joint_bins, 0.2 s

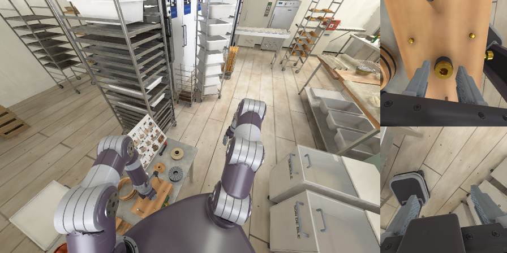R joints 43 44 20 79 0 37 -43, 398 -504 256, 0 0 -100, 0 -100 0, 94. L joints -19 43 40 105 1 -8 138, 313 99 130, 0 0 -100, -87 -49 0, 47. Torso joints 902. Base. Camera 17 -34 978, 63 -26 -73, -39 -92 0

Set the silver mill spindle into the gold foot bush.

128 128 128 128 128 128 128 255 128 121 127 134 128 130 128 127 128 128 128 128
